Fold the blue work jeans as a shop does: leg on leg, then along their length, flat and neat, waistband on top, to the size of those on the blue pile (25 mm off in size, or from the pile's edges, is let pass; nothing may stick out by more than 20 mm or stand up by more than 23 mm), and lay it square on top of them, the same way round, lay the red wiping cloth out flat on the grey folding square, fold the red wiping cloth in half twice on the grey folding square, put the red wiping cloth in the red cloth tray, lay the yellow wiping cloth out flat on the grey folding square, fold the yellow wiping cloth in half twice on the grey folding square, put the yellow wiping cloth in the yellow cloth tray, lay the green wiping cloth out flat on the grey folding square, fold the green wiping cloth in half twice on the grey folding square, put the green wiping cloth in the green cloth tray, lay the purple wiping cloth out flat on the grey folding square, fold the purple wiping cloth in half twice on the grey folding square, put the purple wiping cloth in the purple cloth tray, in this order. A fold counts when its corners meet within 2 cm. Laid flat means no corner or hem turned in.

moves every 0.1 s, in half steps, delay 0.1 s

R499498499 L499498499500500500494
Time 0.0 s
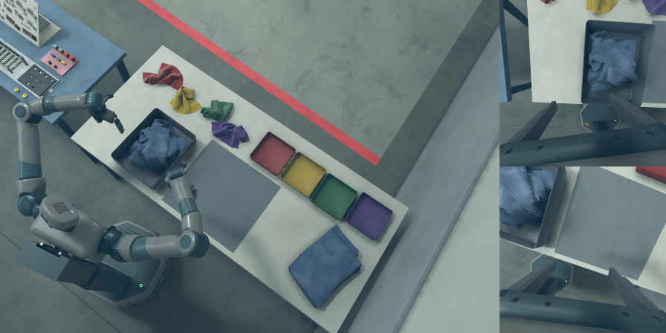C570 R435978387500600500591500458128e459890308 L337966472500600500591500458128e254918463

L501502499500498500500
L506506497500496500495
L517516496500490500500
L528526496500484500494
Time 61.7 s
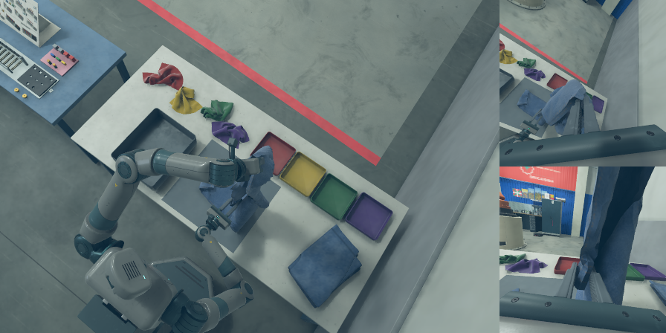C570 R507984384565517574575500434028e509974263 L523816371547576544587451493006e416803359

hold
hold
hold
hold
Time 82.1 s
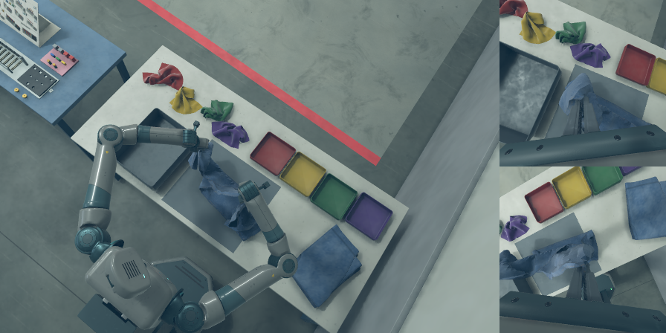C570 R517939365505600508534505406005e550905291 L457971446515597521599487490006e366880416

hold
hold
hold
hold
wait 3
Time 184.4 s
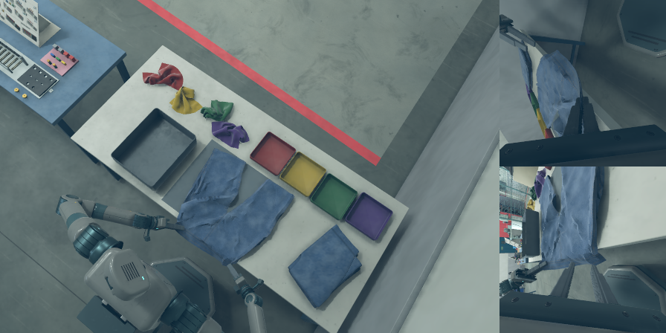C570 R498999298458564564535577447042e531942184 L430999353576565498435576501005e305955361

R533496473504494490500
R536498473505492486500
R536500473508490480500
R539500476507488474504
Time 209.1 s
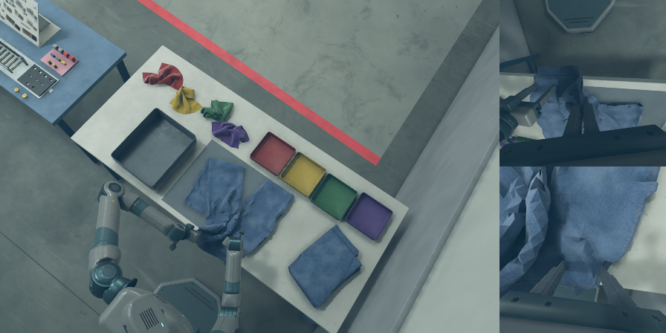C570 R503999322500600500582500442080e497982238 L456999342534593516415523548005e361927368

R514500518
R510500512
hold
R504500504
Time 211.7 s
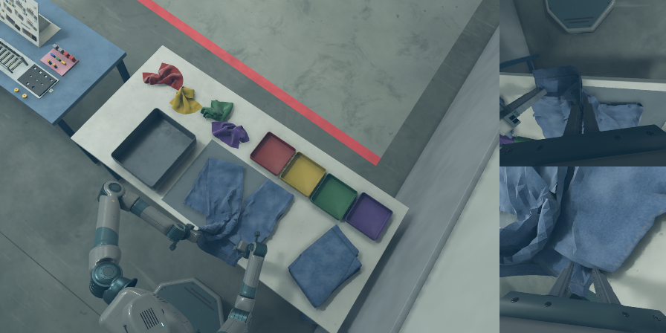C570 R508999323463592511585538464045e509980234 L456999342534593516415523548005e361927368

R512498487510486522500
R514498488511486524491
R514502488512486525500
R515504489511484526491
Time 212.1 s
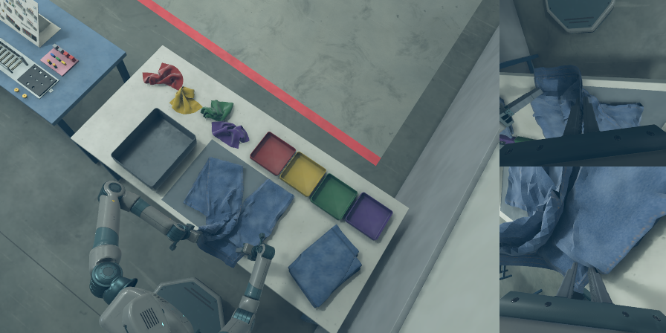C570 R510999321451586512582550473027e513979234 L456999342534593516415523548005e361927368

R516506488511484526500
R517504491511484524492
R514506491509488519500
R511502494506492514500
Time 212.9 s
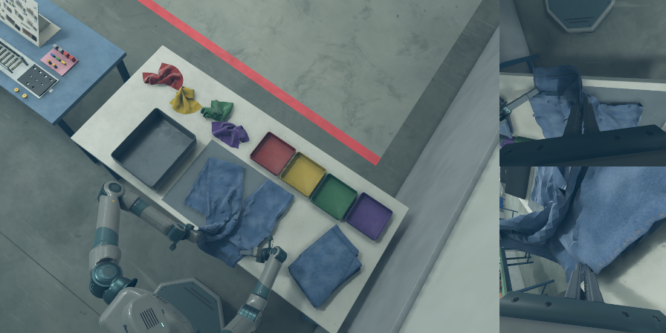C570 R513999320434574513573567487008e519975237 L456999341534593516415523548005e361927368

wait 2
L507496490503502503500
L516494479509506508500
L531494463515512516500
L544496448521518525500
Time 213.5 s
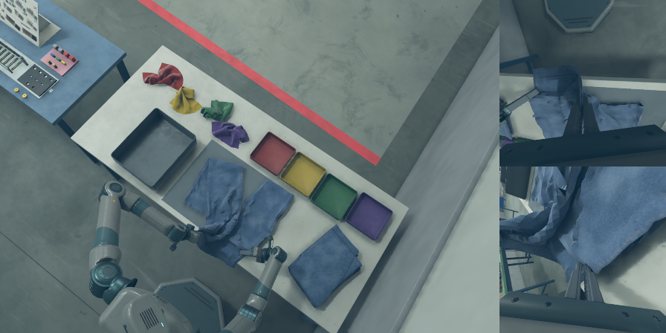C570 R513999320434574513573567487008e519975237 L456999341533593516415521549005e363928368

L554494441525522531500
L559494438528524534500
L560496441527522536500
L558500448523522534500
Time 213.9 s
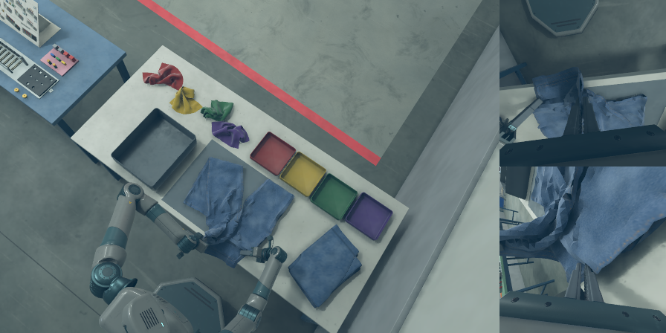C570 R513999320434574513573567487008e519975237 L464999333522594525419503559005e385932368

L556508451521522533500
L555518455518522533500
L555530455517522532500
L556538456517520532500
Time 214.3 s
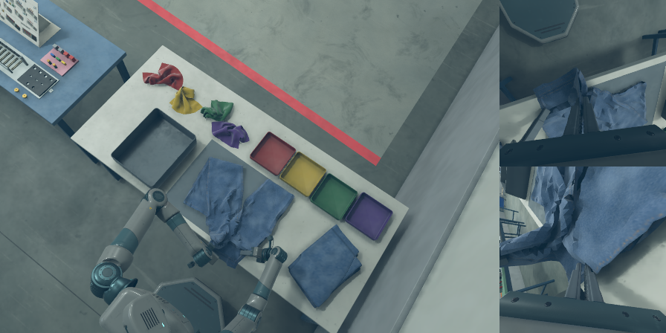C570 R513999320434574513573567487008e519975237 L473999325508594534428482567005e410935362

L553542457516520530500
L552542458516520530500
L545538463514520526500
L542538466514518523500
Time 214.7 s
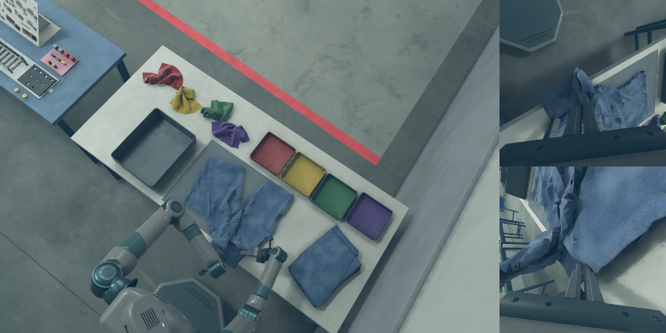C570 R513999320434574513573567487008e519975237 L481999318497591542441464572005e429937351

L537538471514518521500
L536538473514518521500
L534540474514518521500
L534540474514516521500
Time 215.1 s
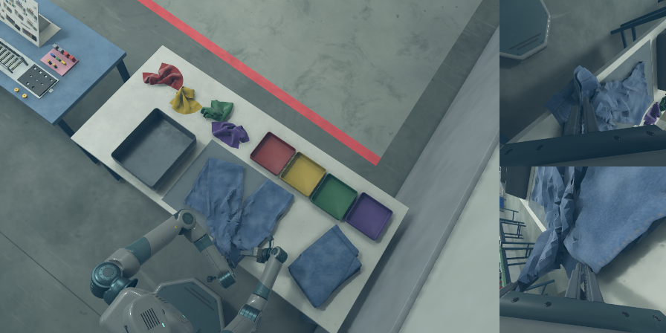C570 R513999320434574513573567487008e519975237 L488999314490586550453452574005e442940340

L530540476512514516500
L527538479511514515500
L520534483509512511500
L515530489
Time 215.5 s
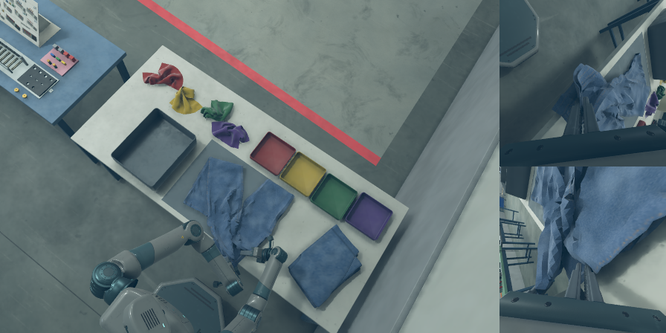C570 R513999320434574513573567487008e519975237 L493999310485581557465442574005e450943328

L506524497
L499520504501502501500
L493514507
L492510509
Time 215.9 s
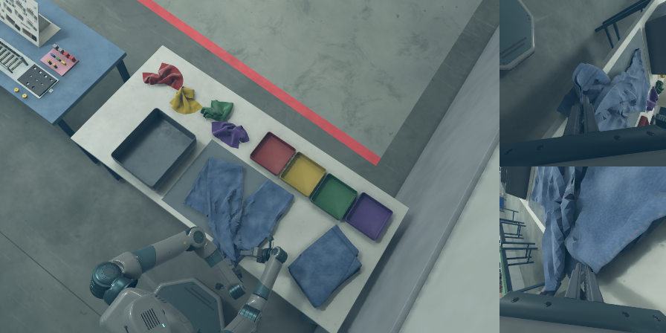C570 R513999320434574513573567487008e519975237 L495999309484579559469439573005e452945322

L493506507
hold
hold
hold
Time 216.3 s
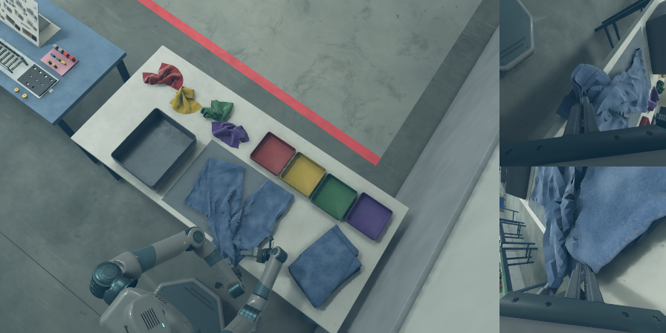C570 R513999320434574513573567487008e519975237 L494999310484579559470439573005e452945323

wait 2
L497498503
hold
L496498504
L496498502
hold
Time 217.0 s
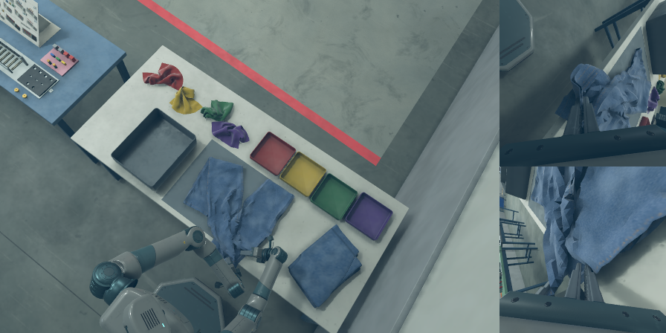C570 R513999320434574513573567487008e519975237 L494999311484579559470439573005e451945323

hold
L501498499
L506500500
L511502497
L514502497500500500503
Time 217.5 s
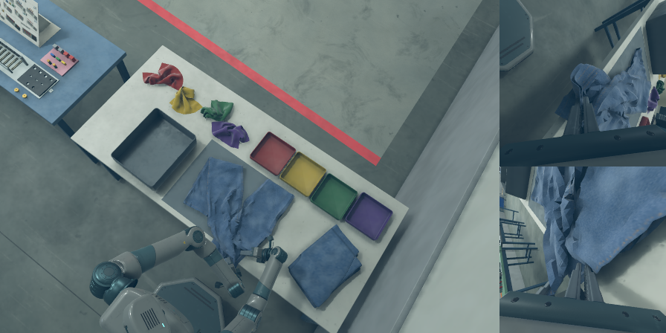C570 R513999320434574513573567487008e519975237 L494999311484579559470439573005e452945323

hold
L507500498500500500511
hold
L500500500500502500512
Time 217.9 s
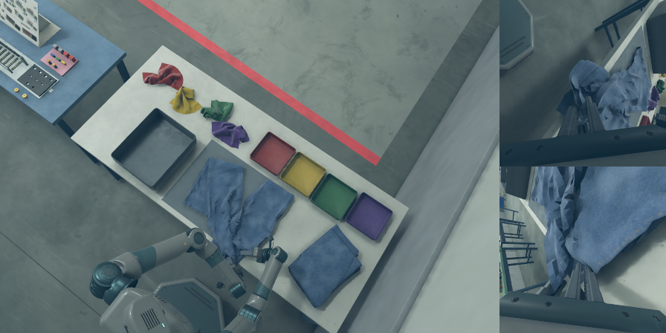C570 R513999320434574513573567487008e519975237 L496999310484579559470439573018e453945321

L499498499
L499498499500500500507
hold
L496496496499498499500
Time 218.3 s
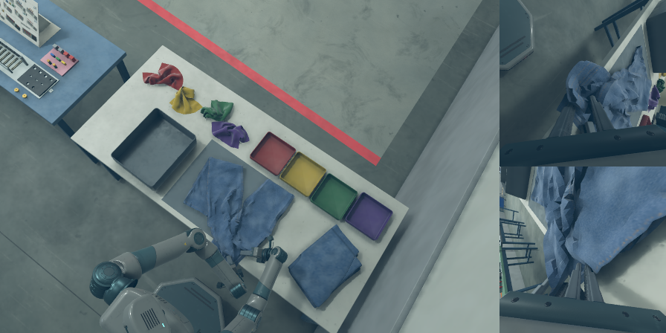C570 R513999320434574513573567487008e519975237 L496999310484579559470439573037e453945321

L489488485496498496500
L483478471491496495500
L478468456488494492500
L473462446484492491500
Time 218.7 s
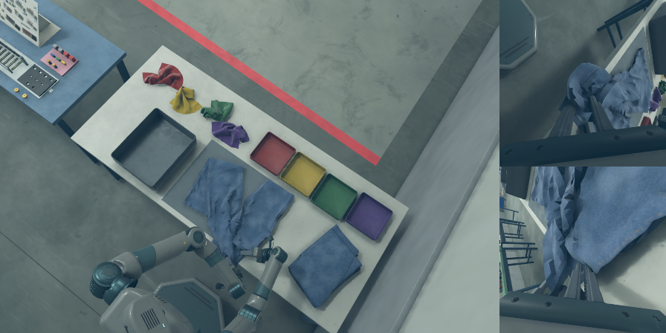C570 R513999320434574513573567487008e519975237 L495999308485581557468441574037e452945322

L472460442481492488500
L472460445480490487500
L475464453481488485500
L479468464484486485500
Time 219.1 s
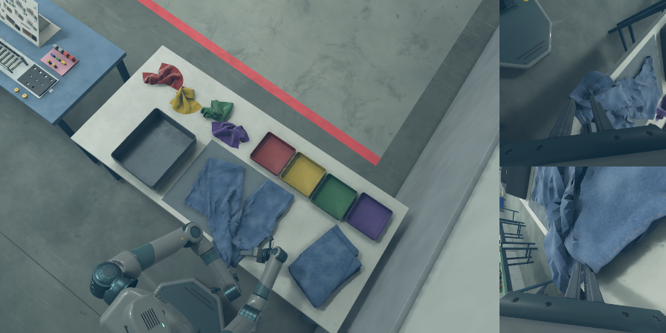C570 R513999320434574513573567487008e519975237 L491999299488587548461451578037e449945327

L482474473489484485500
L482478481495480482500
L481480488498478479500
L477480493500476476500e478500524
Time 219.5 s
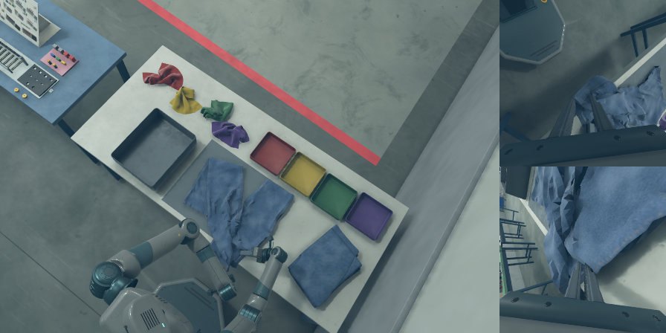C570 R513999320434574513573567487008e519975237 L489999295492591542450460577037e445945331

L473480497502474474500e484490526
L472480498502474474500
L470480503503472473500
L469480504502472472500
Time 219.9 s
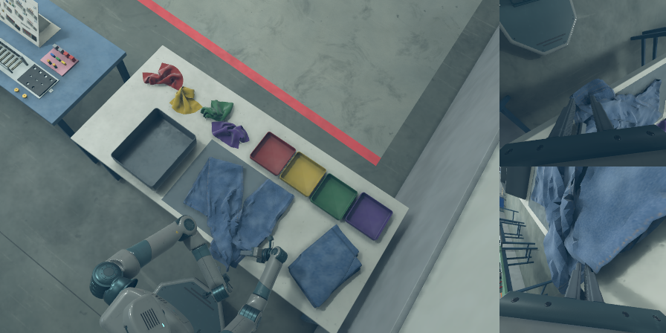C570 R513999320434574513573567487008e519975237 L485999294499591541435468569037e441945335

L466482507502470472500
L465484509500470470500
L462484512501468469500
L464484513501468469500
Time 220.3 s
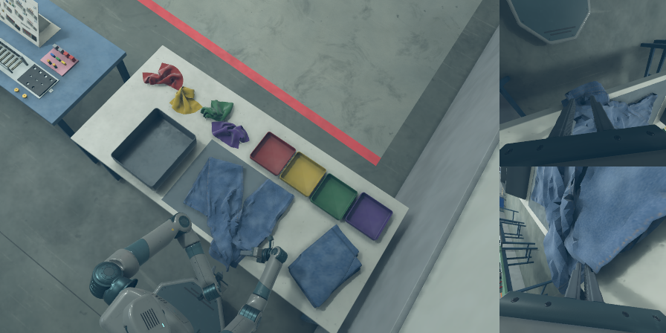C570 R513999320434574513573567487008e519975237 L480999295506590542421479557037e435948338

L464484513504468469500
L464486513503468470500
L467488513501468469500
L468490514503468467500
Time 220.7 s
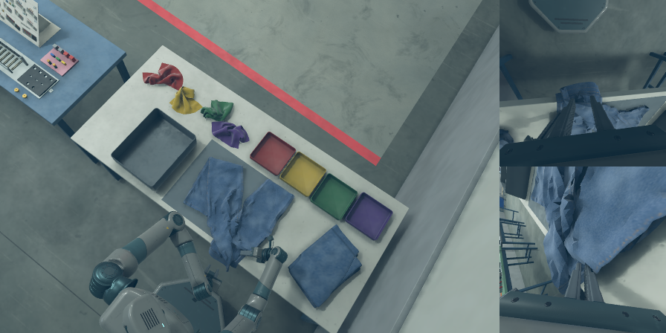C570 R513999320434574513573567487008e519975237 L474999297514588545410493542037e427951341

L468490514503468467500
L470490516503468467500
L472490515501468469500
L475492515501470469504
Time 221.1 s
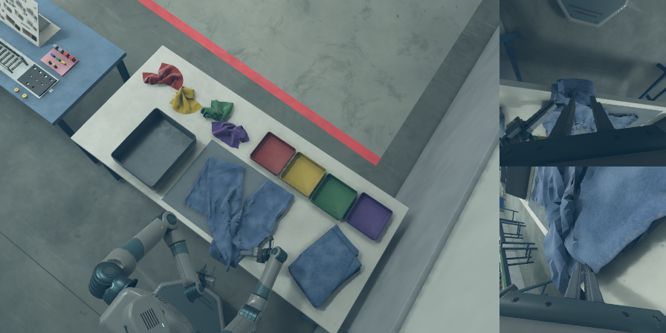C570 R513999320434574513573567487008e519975237 L470999300521585548404509526037e418955342

L479496514499474469500
L481500512496476466505
L484504512494478462500
L481508512491478459504
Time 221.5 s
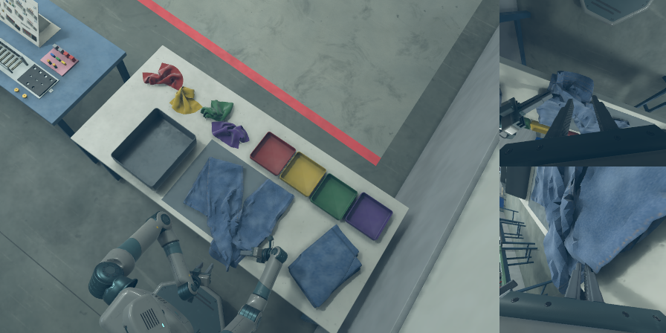C570 R513999320434574513573567487008e519975237 L467999302528581551404526512046e410959342

L481510512491480457500e426510513
L481512512489480455505
L481516512491478454500
L481518512489478452504
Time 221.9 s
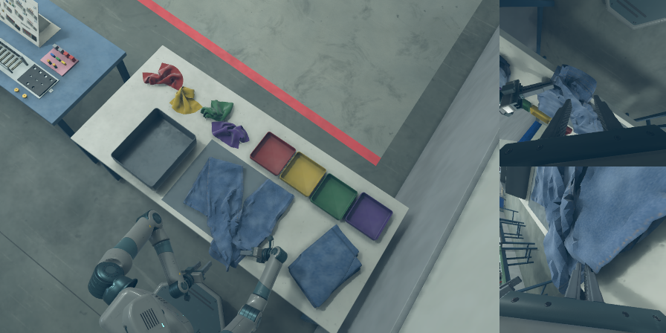C570 R513999320434574513573567487008e520975237 L464999304541576551412548499055e399961344

L481520512489478452500
L481522512489478452505
L482522514489478452500e424512488
L482524514489478452504
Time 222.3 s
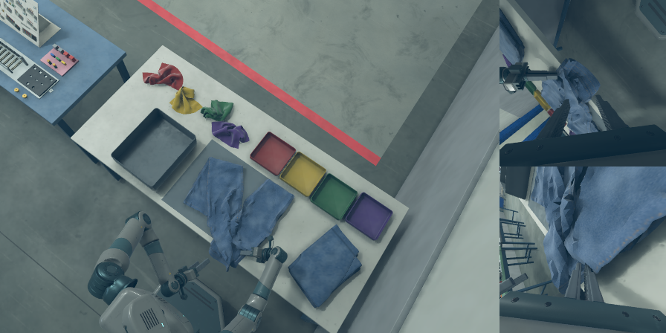C570 R513999320434574513573567487008e520975237 L461999306552567553428568485064e386964343

L482524511491478454500
L482524511489480455505
L484522512490480458500
L484522512491482459504e457512479
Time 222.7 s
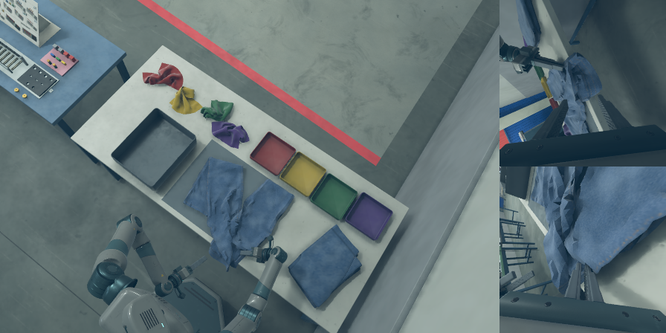C570 R513999320434574513573567487008e520975237 L459999308561556556449582473073e375966340

L484522512491482462500
L483522509493484464505
L485520508493486469500
L488518508493486472504
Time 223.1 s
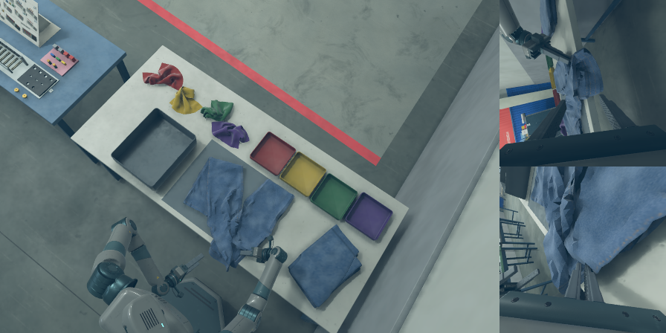C570 R513999320434574513573567487008e520975237 L456999310566546559470589465082e368968336

L489514506495488476500
L492512506496490480505
L494510503497494486500
L496506502498496490500
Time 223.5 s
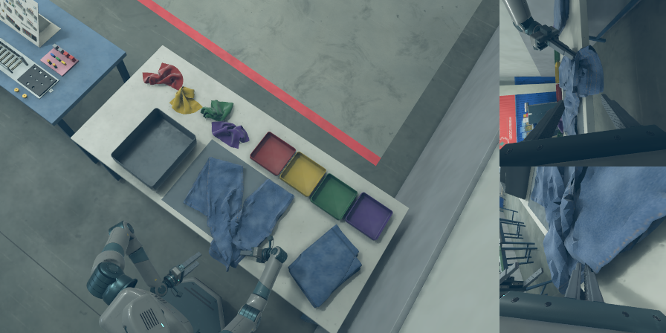C570 R513999320434574513573567487008e520975238 L455999312568539563484591461091e365970332

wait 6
L501500499
hold
hold
hold
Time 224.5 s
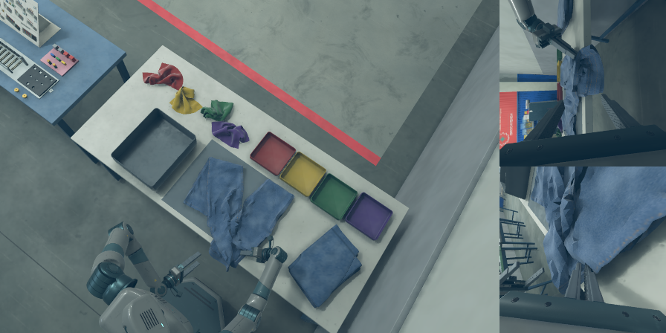C570 R513999320434574513573567487008e520975238 L455999312568537563487591460091e365971331

L504502498501498499506
L508506497506498497512
L513516498513496495500e527520476
L520524499518494492507
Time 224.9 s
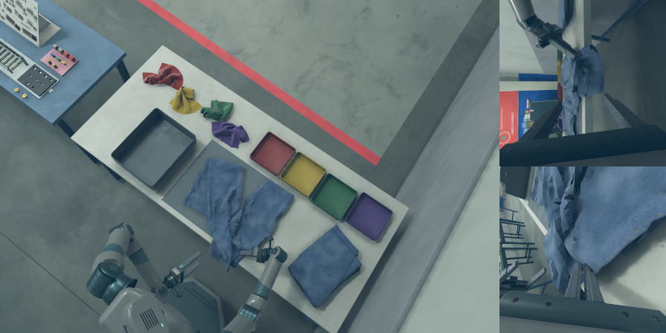C570 R513999320434574513573567487008e520975238 L455999312568536564488591461103e365972330

L524532500525492490500
L527538500528490490506
L527540500529490489500
L527540500529490489506
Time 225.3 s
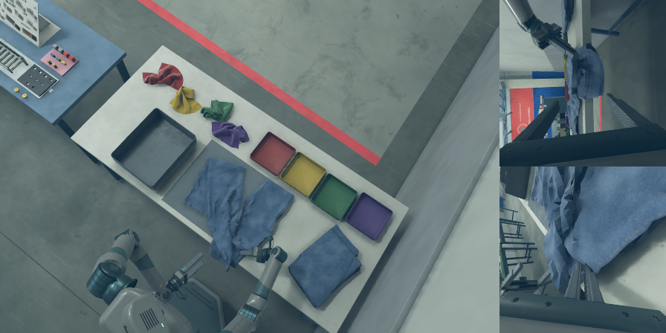C570 R513999320434574513573567487008e520975238 L459999312567523571495596473116e371977323

L526540502528492490500
L524536500525492490507
L518528501520494493500
L513518498515496495500
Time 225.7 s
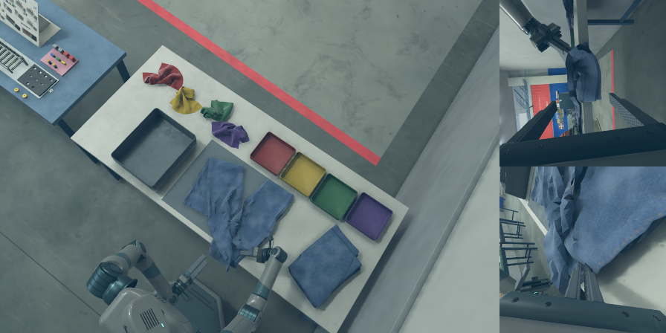C570 R513999320434574513573567487008e520975238 L463999312564508576502599488128e379983311

L507512498
hold
hold
hold
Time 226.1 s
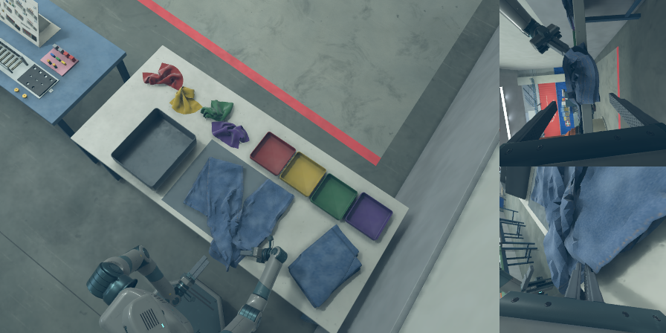C570 R513999320434574513573567487008e520975238 L465999312564503577503600493128e383985305

hold
L503502503501494501500
L508504510504490504500
L518508519507486507500
L524510527509484508500e546502477
